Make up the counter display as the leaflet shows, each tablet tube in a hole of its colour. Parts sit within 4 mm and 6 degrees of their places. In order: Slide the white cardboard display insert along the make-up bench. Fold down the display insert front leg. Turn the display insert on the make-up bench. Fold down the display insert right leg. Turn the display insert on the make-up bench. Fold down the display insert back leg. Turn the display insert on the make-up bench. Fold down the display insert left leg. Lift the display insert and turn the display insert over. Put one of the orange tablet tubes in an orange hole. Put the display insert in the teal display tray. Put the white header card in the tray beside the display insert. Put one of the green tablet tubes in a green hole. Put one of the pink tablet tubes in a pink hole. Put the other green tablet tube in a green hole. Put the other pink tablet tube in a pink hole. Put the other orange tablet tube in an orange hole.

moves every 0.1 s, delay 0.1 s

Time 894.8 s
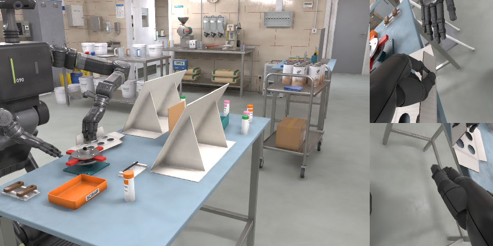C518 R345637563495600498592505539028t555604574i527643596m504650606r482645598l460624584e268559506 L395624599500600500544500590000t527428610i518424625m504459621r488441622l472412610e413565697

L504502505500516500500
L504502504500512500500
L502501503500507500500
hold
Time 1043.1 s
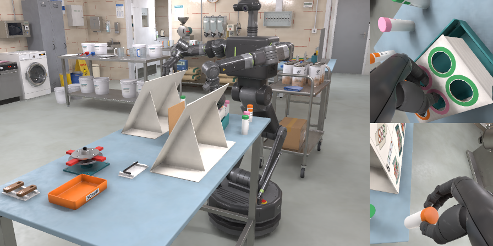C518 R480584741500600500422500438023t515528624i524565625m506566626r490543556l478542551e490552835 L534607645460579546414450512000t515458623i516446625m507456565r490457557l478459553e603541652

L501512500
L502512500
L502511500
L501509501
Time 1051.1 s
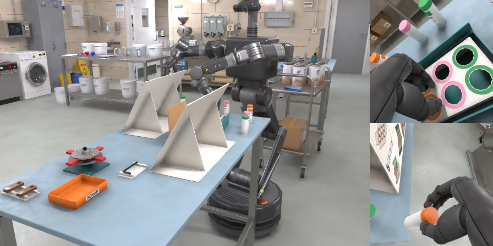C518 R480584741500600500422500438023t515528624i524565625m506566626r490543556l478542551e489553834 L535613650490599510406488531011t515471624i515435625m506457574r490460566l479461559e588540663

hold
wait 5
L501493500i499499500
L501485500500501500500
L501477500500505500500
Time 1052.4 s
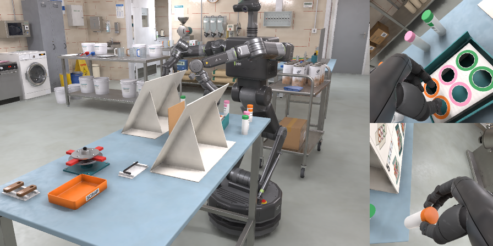C518 R480584741500600500422500438023t515528624i524565625m506566626r490543556l478542551e489553834 L535604650492599510410488542011t515471624i515434625m506457574r490460566l479461559e590533662

L501484499498518501500
L502487498498518500500
L503489498498518500500
L503490498498518501500
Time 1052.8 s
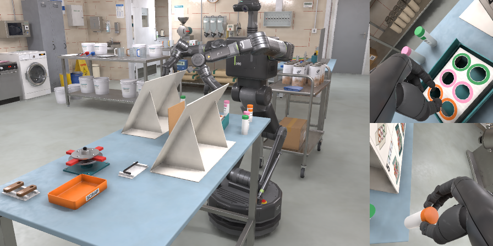C518 R480584741500600500422500438023t515528624i524565625m506566626r490543556l478542551e490553834 L535598650493599509423489563011t515471624i515435625m506457574r490460566l479461559e593527660

L502491498498518501500
L502494497499518501500
L502495497499517501500e509489497
L503497497499514501500
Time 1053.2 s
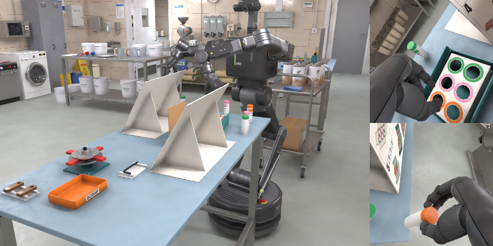C518 R480584741500600500422500438023t515528624i524565625m506566626r490543556l478542551e490553834 L535595649495599509441490580011t515471624i515435625m506457574r490460566l479461559e597523658

L502497498498510500500
L502499499499506500500
L501499500
hold
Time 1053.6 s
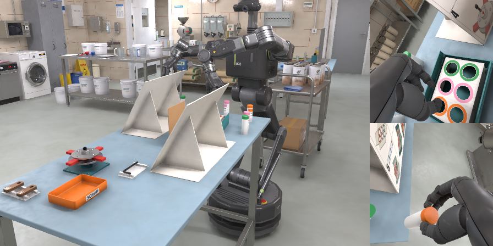C518 R480584741500600500422500438023t515528624i524565625m506566626r490543556l478542551e489553834 L535594648496600508455491589011t515471624i515435625m506457574r490460566l479461559e600520657

hold
Lt500502501i500498501m500500501
Lt500510502i500488502m499499512
Lt500524503i503474502m498487534
Lt500534500i507466499m499457548
Lt501531497i506474498m499443539
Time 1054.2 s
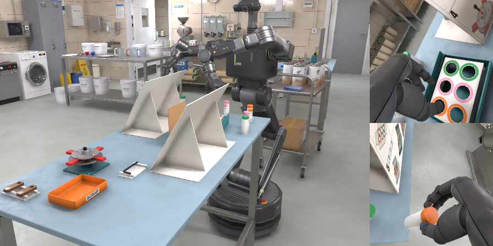C518 R480584741500600500422500438023t515528624i524565625m506566626r490543556l478542551e489553834 L535594648495600508455491589026t514481626i515423628m506456587r490460566l479461559e600520657

Li506484496m502456519
Lm502473502
Lm501488499
hold
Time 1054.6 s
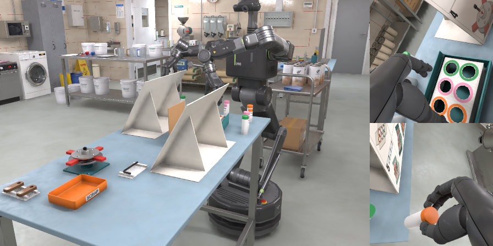C518 R480584741500600500422500438023t515528624i524565625m506566626r490543556l478542551e489553834 L535594648495600508455491589096t515511623i523398626m506401626r490460566l479461559e600520657

L501498500499502500500t500495501i501503500m500507500
L501497500498505500500t500489501i501508500m500511500
L501495500497510500500t500487501i501508499m500511500
L502493499496515499500t500487500m500511499
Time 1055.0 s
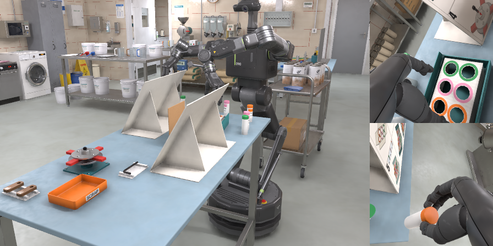C518 R480584741500600500422500438023t515528624i524565625m506566626r490543556l478542551e489553834 L535594648496600507458492590090t515507624i524403627m506401626r490460566l479461559e600520657

L501492499495518499500t500488500i500506499m500512500
L501493499494519499500t500488500i500511500m500512500e510498494
L500493498494519500500t500487500i500513500m500512500
L500493498494519500500t500489500i500512500m500512500
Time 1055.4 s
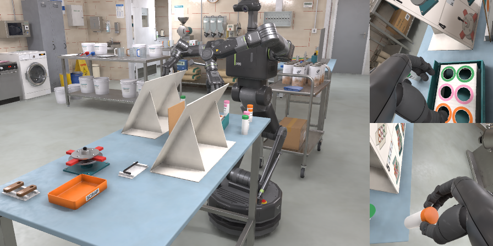C518 R480584741500600500422500438023t515528624i524565625m506566626r490543556l478542551e490553834 L535591647498600501479499598062t515491624i524413626m506415625r490460566l479461559e603517656

L500493497494519500500t500490500i500511500m500510500
L500492497494519500500t500498500i500505500m500505500
L500493497494518499500t500498500i500505500m500503500
L500493497494519499500i500501500
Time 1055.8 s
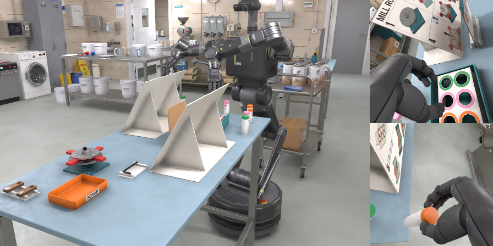C518 R480584741500600500422500438023t515528624i524565625m506566626r490543556l478542551e490553834 L534589646498600493506507600038t515480625i524427625m506427625r490460566l479461559e608515654

L500493496494519499500t500492498i499505499m500505498r500500499l500500499
L499493495494519500500t500499500i500501500m500501500r499500500l500500501
L499494495494519500500t500499500m500499500
L499494495494519500500r500500501l500500501
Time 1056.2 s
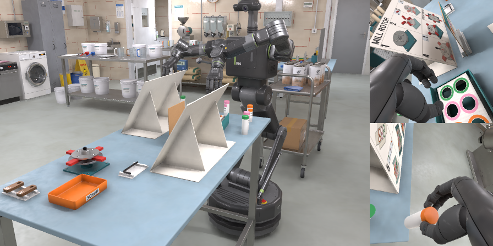C518 R480584741500600500422500438023t515528624i524565625m506566626r490543556l478542551e490553834 L534587644496599485532515594030t515476624i523430625m506431624r490460565l479461559e613513652

L499494494494519500500i500499500
L499494494494518500500e515496497
L499495494494519499500
L499495494494519499500
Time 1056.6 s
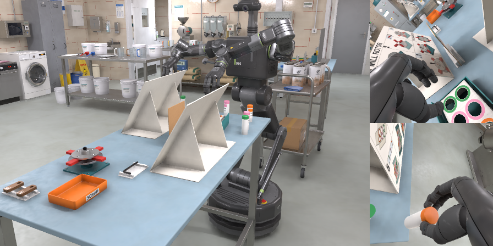C518 R480584741500600500422500438023t515528624i524565625m506566626r490543556l478542551e490553834 L532584641492597479555522581034t515478624i524429625m506428625r490460566l479461560e619512650

L499495493494519499500
L498496493494518500500
L497496493493518499500e511498498
L497496494491516497500e506499498
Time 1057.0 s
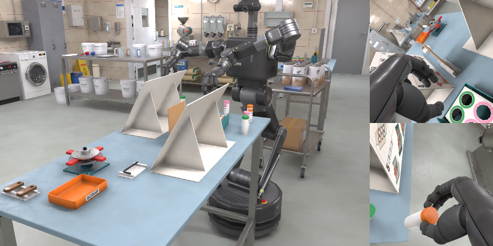C518 R480584741500600500422500438023t515528624i524565625m506566626r490543556l478542551e490553834 L531583639487595473574527561034t515478624i524429625m506428625r490460566l479461560e626513648

L495495494488515496500e505505497
L494496493487515496500
L492497492487515496500
L491494492488515497500
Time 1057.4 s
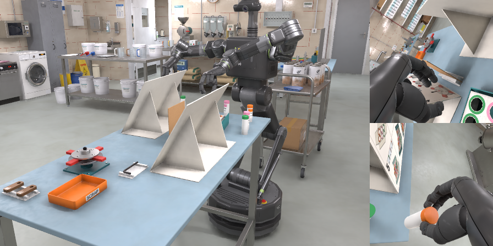C518 R480584741500600500422500438023t515528624i524565625m506566626r490543556l478542551e490553834 L528582636485591462587530539034t515478624i524429625m506428625r490460566l479461560e628514647

L490496492488515496500
L489496490487514496500e493494503
L487496489487514496500
L486496488487515496500
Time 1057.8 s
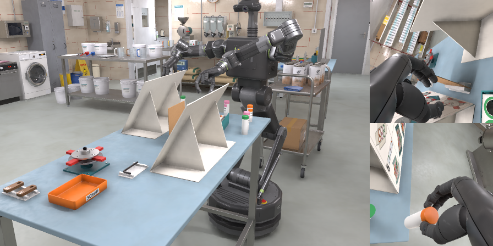C518 R480584741500600500422500438023t515528624i524565625m506566626r490543556l478542551e490553834 L524580632481585450594530515034t515478624i524429625m506428625r490460566l479461560e626513648

L486499487488515496500
L485498485488515496500
L485498484488515497500
L484498483487515497500
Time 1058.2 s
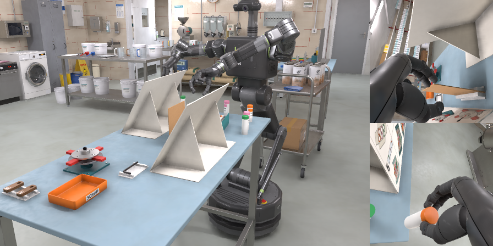C518 R480584741500600500422500438023t515528624i524565625m506566626r490543556l478542551e490553835 L517579627474576441596525490034t515478624i524429625m506428625r490460566l479461560e622512649

L482499479488515496500
L479500475489516496500
L476502469490516497500
L475504464491516497500
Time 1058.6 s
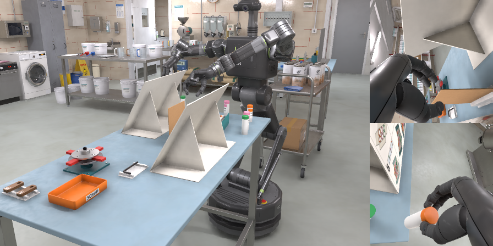C518 R480584741500600500422500438023t515528624i524565625m506566626r490543556l478542551e490552835 L509579618465567435593516467034t515478624i524429625m506428625r490460566l479461560e617515650

L477504465493513498500
L481502472494510499500
L488500482496507499500
hold
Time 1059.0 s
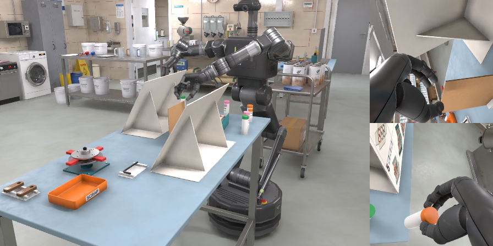C518 R480584741500600500422500438023t515528624i524565625m506566626r490543556l478542551e490553835 L498581605455562436585508449034t515478624i524429625m506428625r490460566l479461560e606524652

hold
hold
hold
L501501498t500497500i500503500m500502500e500507498
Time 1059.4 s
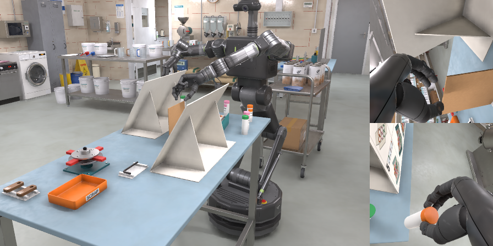C518 R480584741500600500422500438023t515528624i524565625m506566626r490543556l478542551e490552835 L497580604454561436584507446034t515478624i524429625m506428625r490460566l479461560e603526653

L500504497t500495500i500505500m500505500
L499507495
L498508495t500496500i500505500m500505500
L498509494t500496500i500505500m500505500
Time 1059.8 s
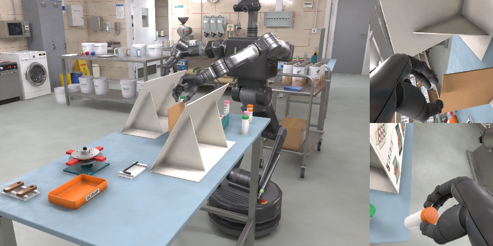C518 R480584741500600500422500438023t515528624i524565625m506566626r490543556l478542551e490553834 L496582602454561436584507446026t515474624i524433625m506432625r490460566l479461560e603529653

L498510494e494519501
L498509494i500501500m500501500
L498510495t500491498i499504499m500504499r500500498l500500498
L499508496t499500500i500501500m500501500r500500499l500500499
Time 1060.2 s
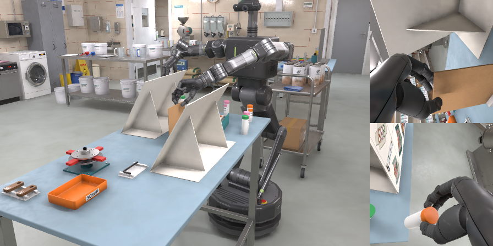C518 R480584741500600500422500438023t515528624i524565625m506566626r490543556l478542551e490552835 L495586600454562436584507446018t516470624i524437625m506437625r490460566l479461560e601536653

L500505497t500493498i499504499m500504499r500500499l500500499
L501501498t500503501i500499501m500499501r500500501l500500501
L501500499t500502501
hold
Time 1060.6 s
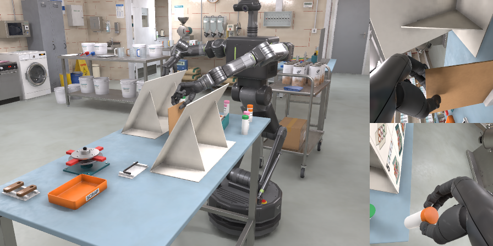C518 R480584741500600500422500438023t515528624i524565625m506566626r490543556l478542551e490553835 L494589598454561436584507446010t515465623i523440625m506439625r490460565l479461559e599539654

hold
hold
L502499501t500495500i500506500m500505500
L502498502e503502498
Lt500494500i500507500m500506500
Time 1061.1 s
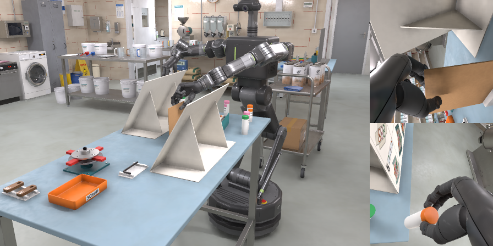C518 R480584741500600500422500438023t515528624i524565625m506566626r490543556l478542551e490553835 L494589598454561436584507446011t515467625i523440626m506440626r490460566l479461560e598540654

Lt500495500i500507500m500506500
Lt500495500i500506500m500506500
L501499500t500495500m500505500
Lt500496498i499505498m500502498
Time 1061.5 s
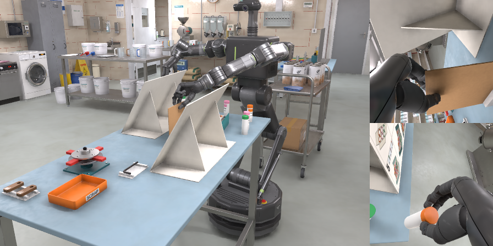C518 R480584741500600500422500438023t515528624i524565625m506566626r490543556l478542551e490552835 L494589599454561436584507446000t515462625i524447626m506446626r490460566l479461560e599540654

Lt501487495i498508497m500505497r500500498l500500498
Lt503479490i497512495m499509494r500500497l501500497
Lt503476490i497512495m499510495
Li497513495r500500497l501499497
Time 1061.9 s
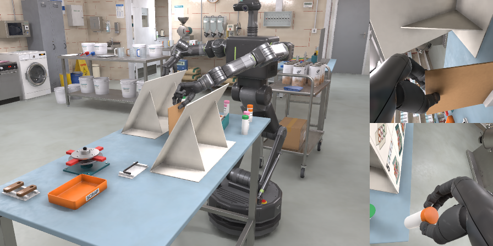C518 R480584741500600500422500438023t515528624i524565625m506566626r490543556l478542551e490552835 L494589599454561436584507446000t515460624i524448626m506447625r490460564l479461558e599540654

Lt503478491m500510495r500500497
L502497501l500500498
L502496501r500500497l500500498
L502494500
L502492500r500499497l500499498
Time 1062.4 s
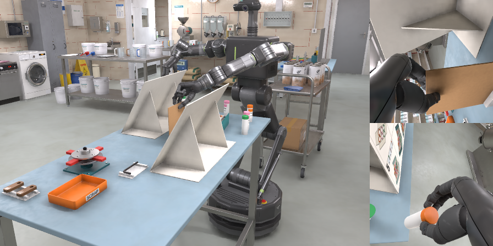C518 R480584741500600500422500438023t515528624i524565625m506566626r490543556l478542551e490552835 L494589599454561436584507446000t516460624i525449626m507448625r490460560l479461555e599540654

L502490500
L502490500
L501489500m498509495r500499498l500499498
L501488500
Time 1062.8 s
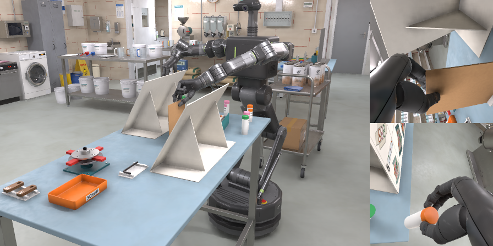C518 R480584741500600500422500438023t515528624i524565625m506566626r490543556l478542551e490552835 L494586599454561436584507446000t516460624i525449626m507448625r490459558l479460553e600538654

L501487501
L502486501r499499499
L502485500e502494500
L502484500
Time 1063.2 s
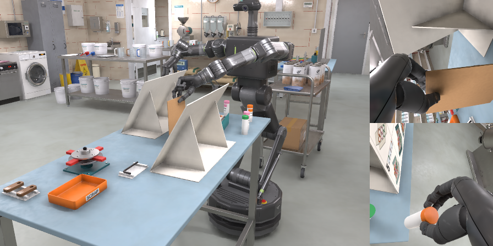C518 R480584741500600500422500438023t515528624i524565625m506566626r490543556l478542551e490552835 L494581599454561436584507446000t515460624i525449626m506448625r490458556l478459551e600534654

L502484500
L502484500
L501486501e501496499
L501491501
